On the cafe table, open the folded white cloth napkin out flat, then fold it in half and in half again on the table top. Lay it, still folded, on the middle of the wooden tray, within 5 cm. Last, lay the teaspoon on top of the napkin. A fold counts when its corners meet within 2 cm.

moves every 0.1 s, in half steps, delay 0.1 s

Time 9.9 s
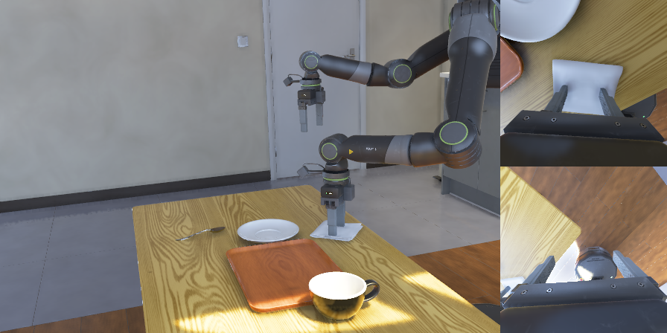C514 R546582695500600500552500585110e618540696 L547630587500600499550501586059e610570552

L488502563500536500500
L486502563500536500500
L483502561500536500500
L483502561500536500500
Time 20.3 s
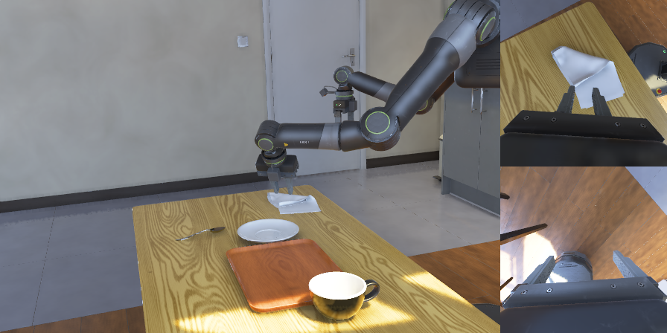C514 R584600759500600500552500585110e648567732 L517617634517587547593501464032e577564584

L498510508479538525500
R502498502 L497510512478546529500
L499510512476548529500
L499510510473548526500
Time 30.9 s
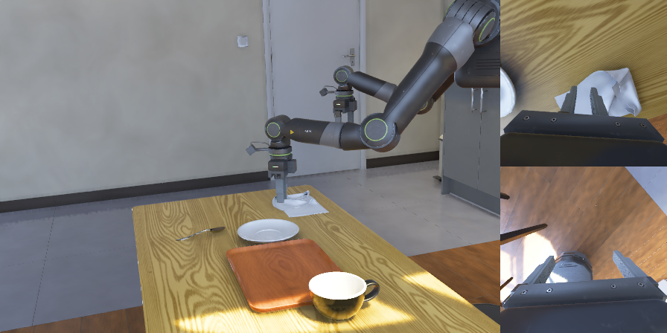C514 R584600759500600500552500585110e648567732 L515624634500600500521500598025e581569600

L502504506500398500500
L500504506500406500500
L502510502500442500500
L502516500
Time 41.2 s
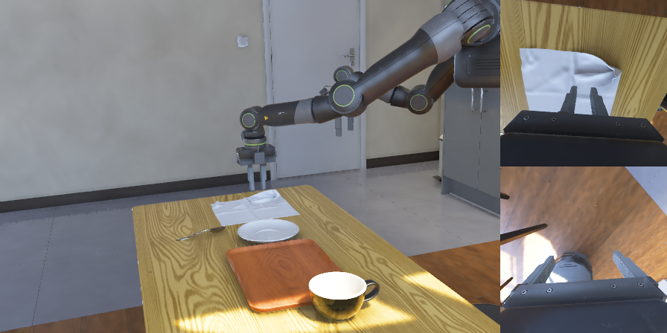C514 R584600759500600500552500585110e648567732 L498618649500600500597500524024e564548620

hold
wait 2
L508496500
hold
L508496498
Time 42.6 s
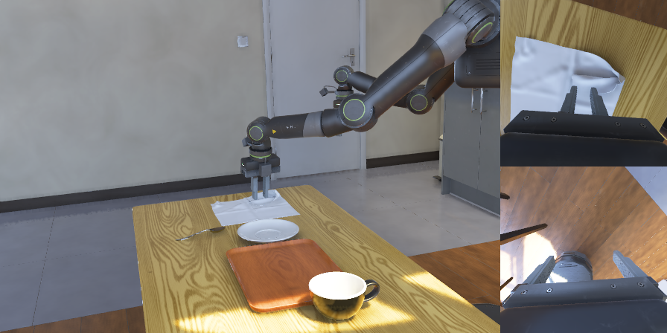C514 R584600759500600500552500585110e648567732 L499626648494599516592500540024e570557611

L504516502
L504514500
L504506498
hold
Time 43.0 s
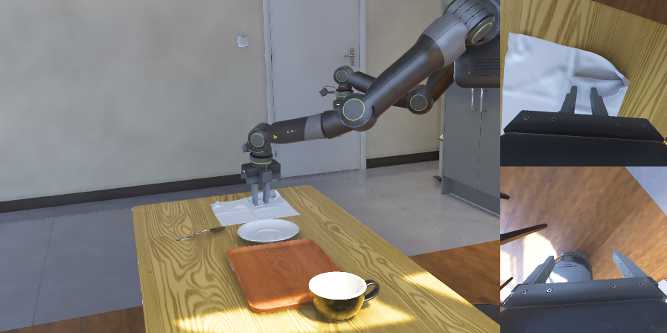C514 R584600759500600500552500585110e648567732 L499629648493598516592500540024e569557613

L504498498500500502490
L504498500500500502490
L506498500500500500490
hold
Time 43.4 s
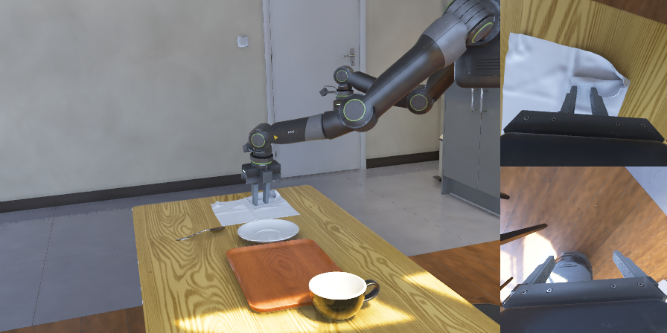C514 R584600759500600500552500585110e648567732 L499629648493598516592500540015e570557612

L504498500500500500492
L504498500500500500493
L504498500500500500495
hold
hold
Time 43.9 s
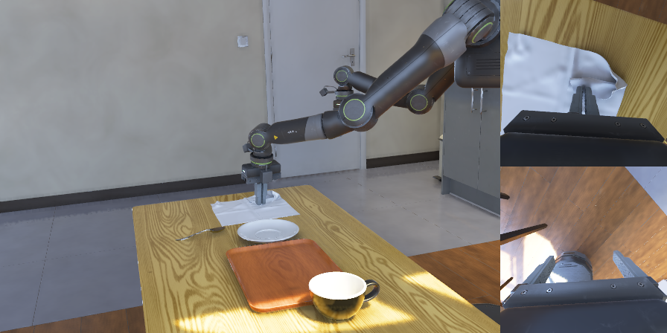C514 R584600759500600500552500585110e648567732 L499629648493598516592500540005e569557612

hold
hold
hold
L504492500
L510468503
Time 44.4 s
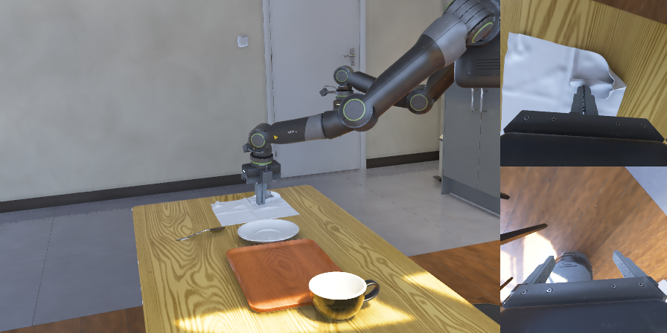C514 R584600759500600500552500585110e648567732 L499629648493598516592500540002e569557612

L516448505
L514460501
hold
hold
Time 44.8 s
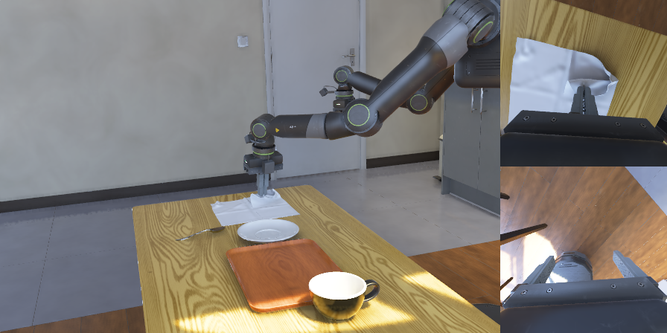C514 R584600759500600500552500585110e648567732 L501622649493598516592500540002e572560609

hold
hold
hold
L502496500
L502496502
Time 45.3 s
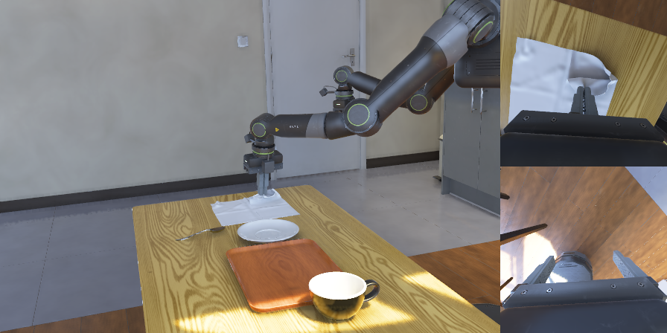C514 R584600759500600500552500585110e648567732 L501622649493598516592500540002e572560609

L502496502
hold
hold
L516476499500470496500
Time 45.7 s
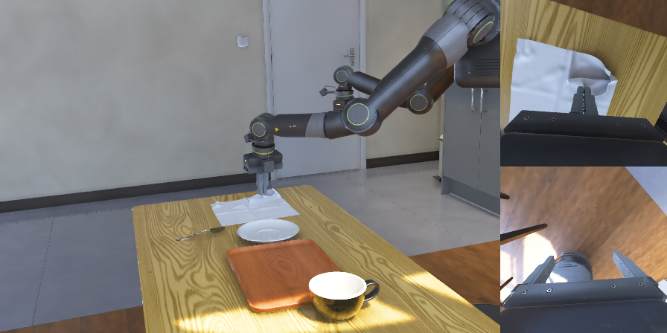C514 R584600759500600500552500585110e648567732 L501622649493598516592500540002e571560610

L528456498501442490500
L534450500501434488500
L536452502499434488500
L540458506499432488500
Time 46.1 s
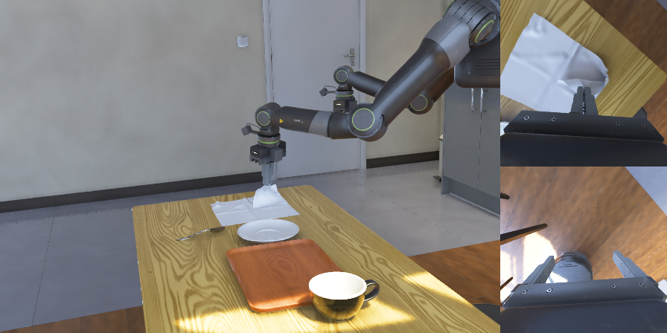C514 R584600759500600500552500585110e648567732 L506613649493599514568494573002e574563607

L544464508499432490500
L547468509499434490500
L551472513501432490500
L551478517499432490500
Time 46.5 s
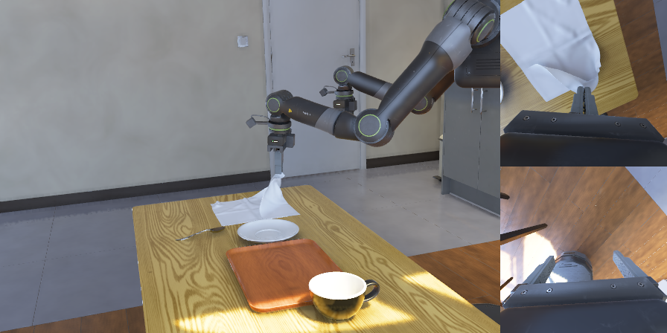C514 R584600759500600500552500585110e648567732 L516606651495599511522491597002e578567606

L551484521499434490500
L550490527500434492500
L546500531498432494500
L542510536498432494500
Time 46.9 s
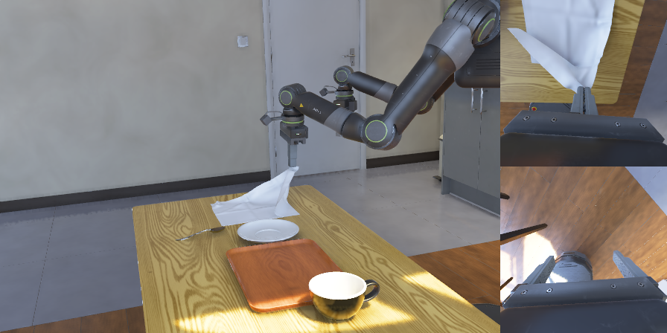C514 R584600759500600500552500585110e648567732 L526603656496600508470491595002e584571610

L536518538498432494500
L528528536498432494500
L522536533500432494500
L518542529500432496500
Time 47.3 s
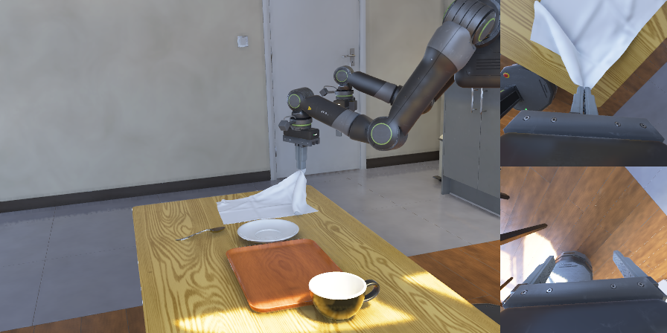C514 R584600759500600500552500585110e648567732 L533609665498600505426495567002e590574618

L514544527498434496500
L511546523498434498500
L511548519498432498500
L513550517496432498500
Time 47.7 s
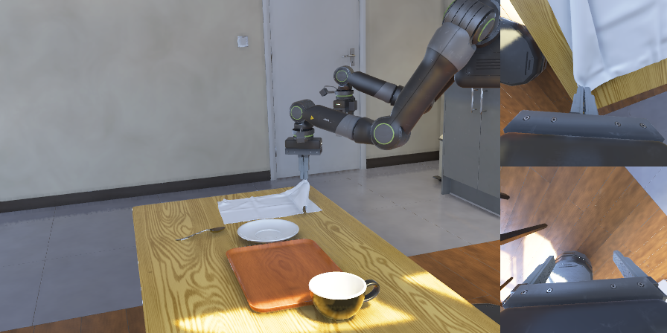C514 R584600759500600500552500585110e648567732 L536619671499600502402499521002e594574624

L509546514496436498523
L506528508498460500500
hold
hold
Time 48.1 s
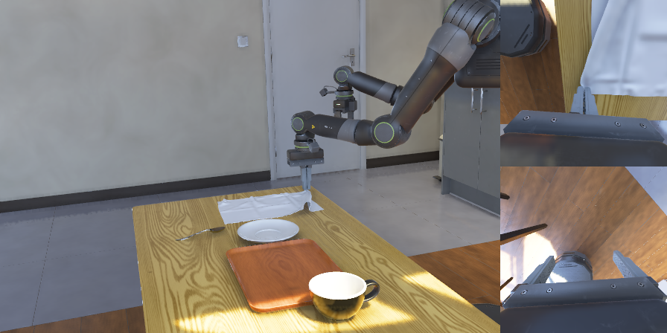C514 R584600759500600500552500585110e648567732 L537627673500600499401500484014e595574628

hold
hold
L502494500
L502470500
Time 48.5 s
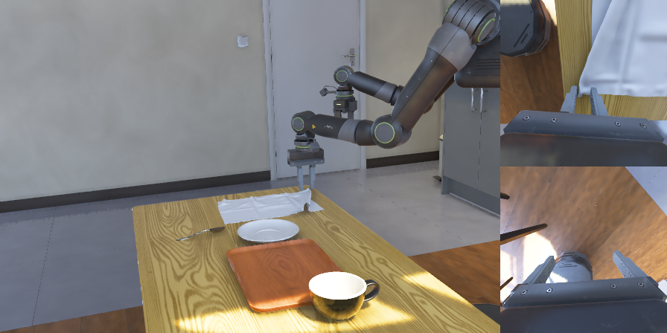C514 R584600759500600500552500585110e648567732 L537627673500600500401500484025e595574628

L500446496502506500500
L485448477502536500500
L470464458500568500500
L463472450500582500500
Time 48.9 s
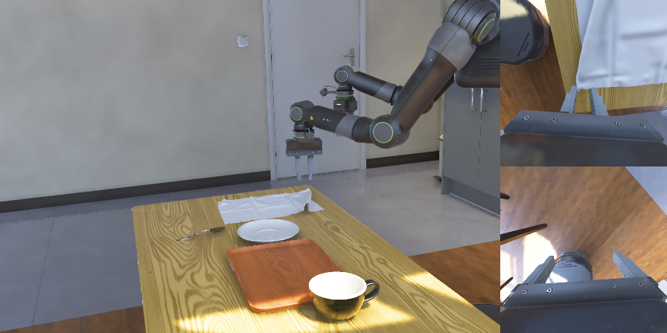C514 R584600759500600500552500585110e648567732 L534617669500600500401500512025e592573624

L463472450500584500500
L463472452500586500500
L463472452500586500500
L463472450498584500500
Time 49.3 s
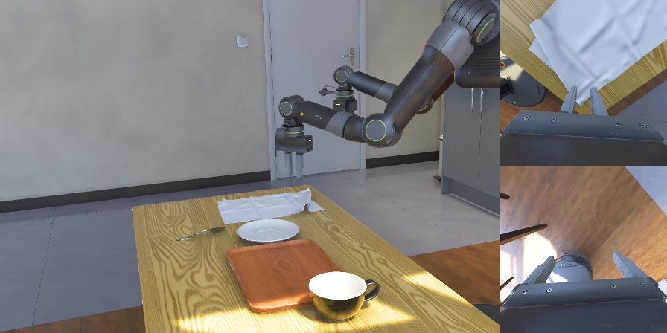C514 R584600759500600500552500585110e648567732 L525611658500600501428499570025e584570616

L467472454498578500500
L480482471500548498500
L495494490500516500500
L502498500
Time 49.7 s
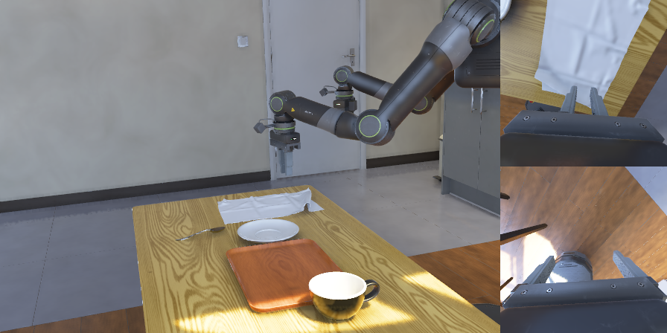C514 R584600759500600500552500585110e648567732 L520608651500600500459500591025e580568611

L504498502500500500500
hold
L506502496500494500535
L519516477500462500500
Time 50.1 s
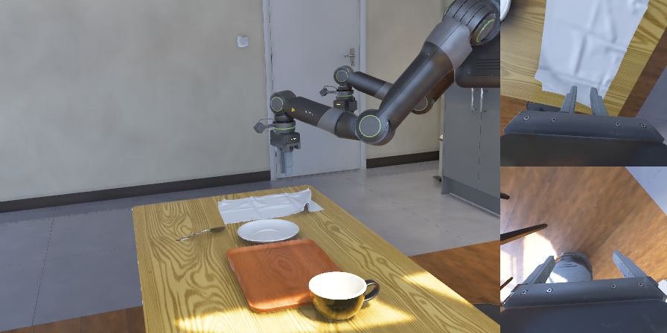C514 R584600759500600500552500585110e648567732 L520608651500600500458500591025e580568611

L532532458500428500500
L539540450500416500500
L541540450500414500500
L541538450500412500500
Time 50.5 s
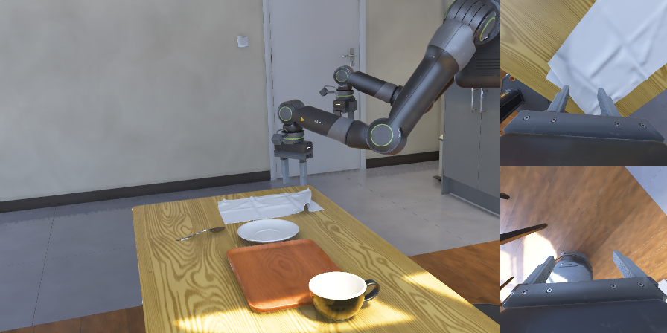C514 R584600759500600500552500585110e648567732 L527615642500600500419500558059e586573604

L537538454498418500500
L522540471498450500500
L510538491500484500500
L504538500
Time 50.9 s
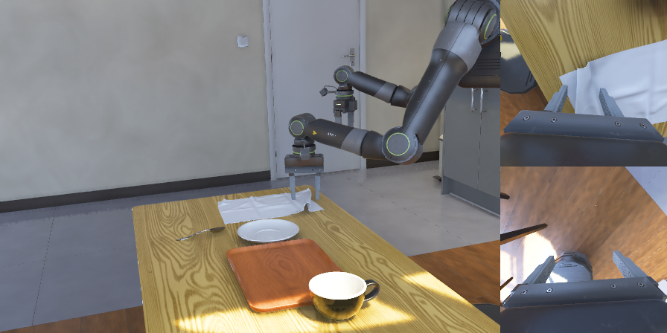C514 R584600759500600500552500585110e648567732 L533624634500600500401500514060e594578596

L502534502500500500525
L502520500
hold
hold
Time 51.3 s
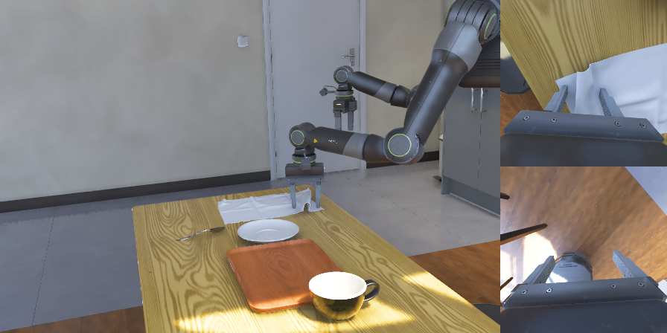C514 R584600759500600500552500585110e648567732 L533630635500600500401500514066e595579597

hold
hold
L502502500500502500526
L510502497
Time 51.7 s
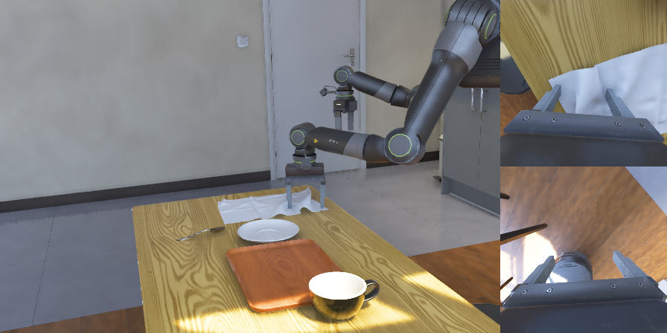C514 R584600759500600500552500585110e648567732 L533630635500600500401500514098e596579596

L518500497
L522500495
L522500495
L522500497
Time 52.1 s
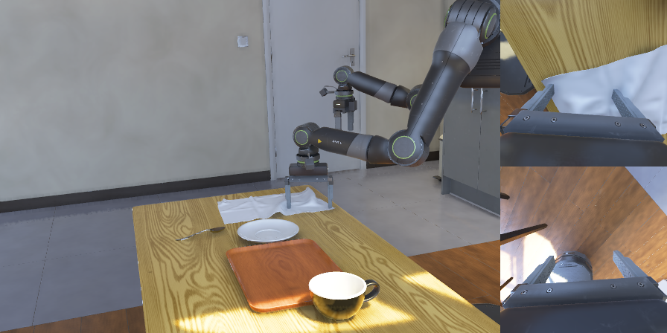C514 R584600759500600500552500585110e648567732 L536630634500600500401500514110e599580595

L522500499
L514500499
L506496500
L502468500
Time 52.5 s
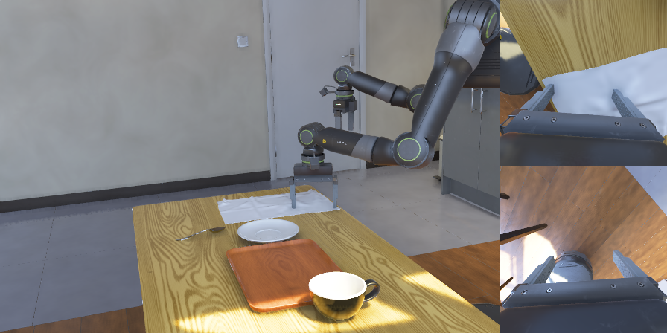C514 R584600759500600500552500585110e648567732 L539630634500600500401500514110e601581595

L500436504
L493428518
L486436535
L481454553
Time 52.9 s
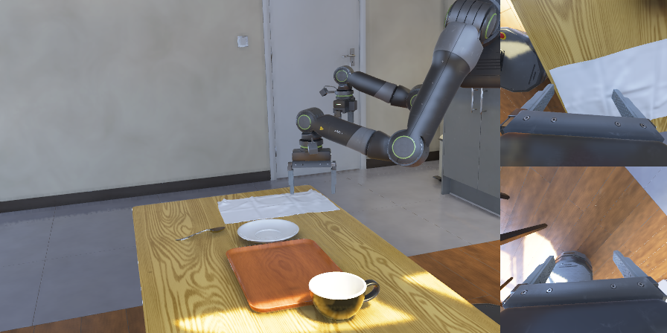C514 R584600759500600500552500585110e648567732 L537616638500600500401500514110e596579597

L476468563
L474476568
L474480564
L486488541
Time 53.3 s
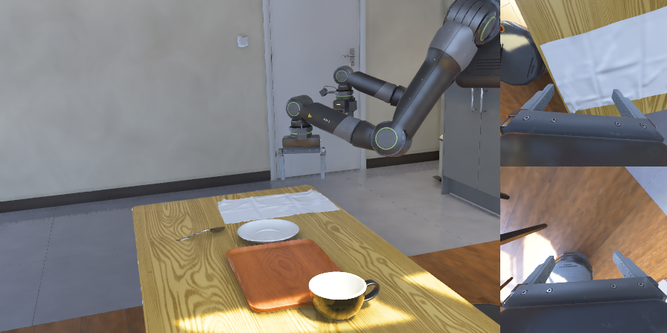C514 R584600759500600500552500585110e648567732 L532611651501600500401501514110e590576608

hold
L502498498
hold
L494498496500504502460
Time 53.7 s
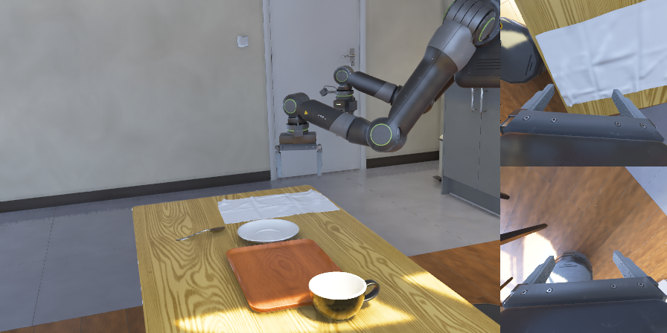C514 R584600759500600500552500585110e648567732 L530610654500600500401500514110e588574612

L455494485497526512460
L414490471491550523460
L398488466487560527460
L396486464485562527460
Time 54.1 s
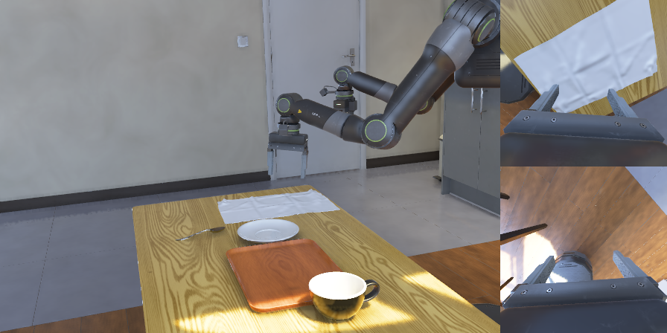C514 R584600759500600500552500585110e648567732 L514609649486599496411489545077e582569610

L396484464481562525460
L396486466477560525460
L396486466475560525466
L396486466471560526500
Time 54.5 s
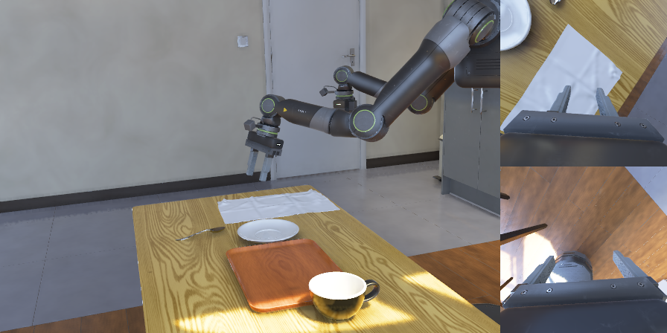C514 R584600759500600500552500585110e648567732 L491607641465593492444487582033e574562609

L396484466469558524500
L404484467469552522500
L443488479479532515500
L484494493
